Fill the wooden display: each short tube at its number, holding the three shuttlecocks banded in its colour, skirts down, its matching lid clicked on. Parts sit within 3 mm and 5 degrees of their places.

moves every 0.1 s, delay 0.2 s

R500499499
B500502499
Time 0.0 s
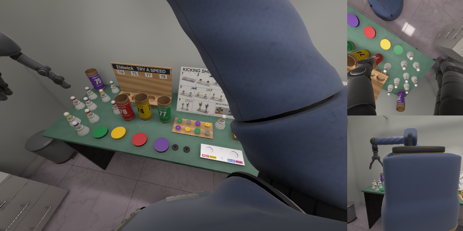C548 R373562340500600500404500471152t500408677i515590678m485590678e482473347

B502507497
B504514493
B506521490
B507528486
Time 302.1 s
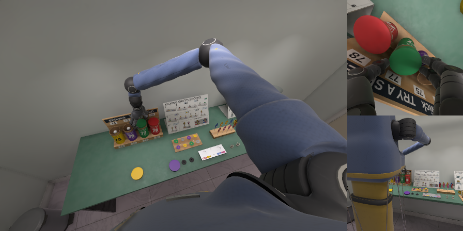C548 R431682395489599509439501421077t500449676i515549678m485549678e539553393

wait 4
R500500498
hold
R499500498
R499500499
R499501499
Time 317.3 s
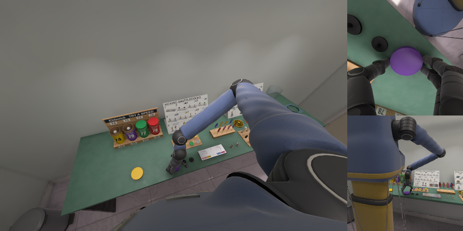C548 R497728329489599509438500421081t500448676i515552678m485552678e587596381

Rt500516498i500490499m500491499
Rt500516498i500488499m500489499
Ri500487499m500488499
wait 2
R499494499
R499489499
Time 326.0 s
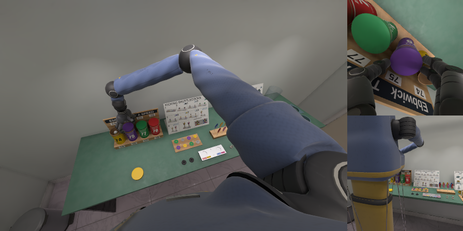C548 R407684389489599509439500421078t500451677i515552678m485551678e516558389

hold
hold
hold
hold
hold
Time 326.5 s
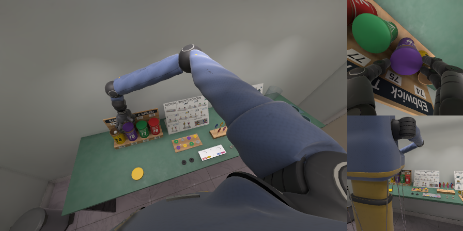C548 R406684389489599509439501421078t500451677i515552678m485551678e516558389

hold
hold
R499498498
hold
R499498498
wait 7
R499500498
hold
R500500498
R500500499
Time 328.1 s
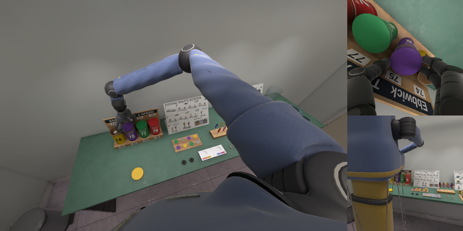C548 R406684388489599509439500421078t500451677i515552678m485551678e516558389

R500501499
R499501499
R499501498
R499501498
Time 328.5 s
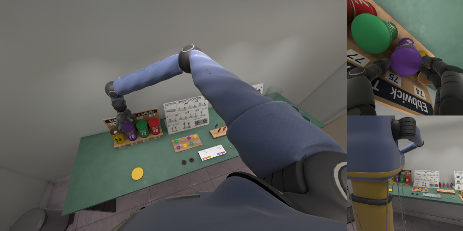C548 R406684388489599509439501421078t500451677i515552678m485551678e516559389

hold
R500501498
hold
R500501498
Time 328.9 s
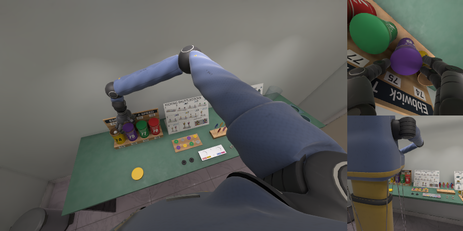C548 R406685388489599509439501421078t500451677i515552678m485551678e516559389

R499501499
hold
R499501499
hold
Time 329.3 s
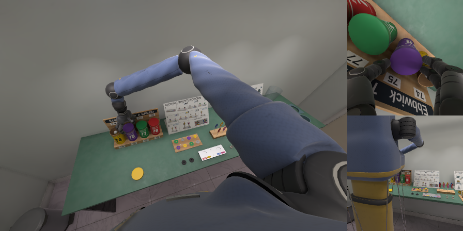C548 R406686388489599509439501421078t500451677i515552678m485551678e515560389

R500501498
hold
R500501498
R499501498
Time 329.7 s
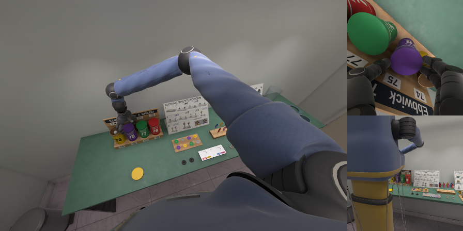C548 R406687388489599509439501421078t500451677i515552678m485551678e516560389

R499502499
hold
R500502499
R500503499
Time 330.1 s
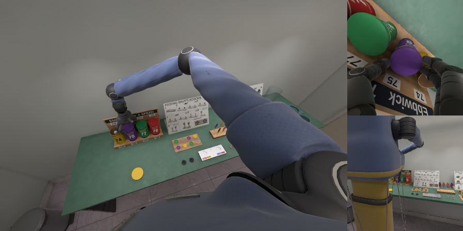C548 R406687388489599509439501421078t500451677i515552678m485551678e515561389

R500503498
R500499498
hold
hold
hold
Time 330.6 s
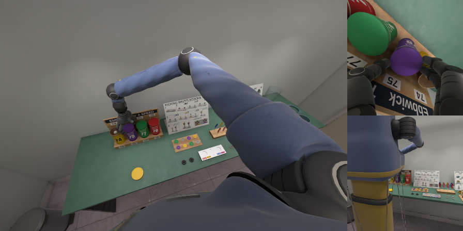C548 R406687388489599509439501421078t500451677i515552678m485551678e515561389

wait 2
R499498499
R500497498
R500496498
R500496499
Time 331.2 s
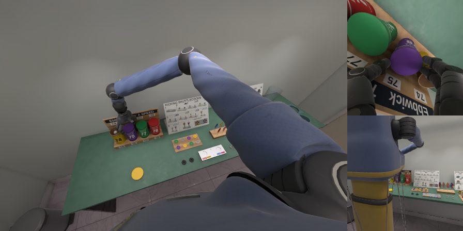C548 R407687388489599509439501421078t500451677i515552678m485551678e516560389

R499496499
hold
hold
hold
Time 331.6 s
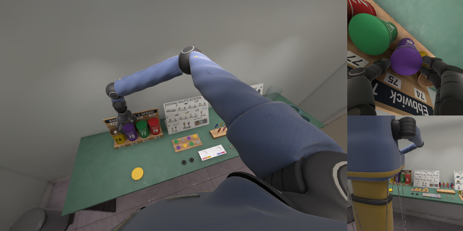C548 R407686388489599509439501421078t500451677i515552678m485551678e516560389

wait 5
R499499499
R499499500
hold
R499499499
R499500498
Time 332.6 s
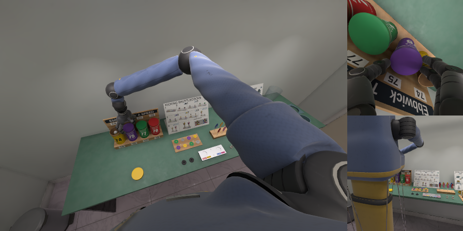C548 R406686389489599509439501421078t500451677i515552678m485551678e516560389

hold
R499500499
R499500499
R500501499
hold
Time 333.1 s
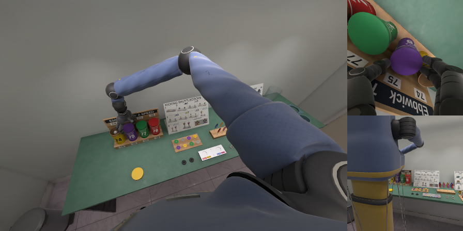C548 R406686389489599509439501421078t500451677i515552678m485551678e515560389

hold
R499499499
hold
hold
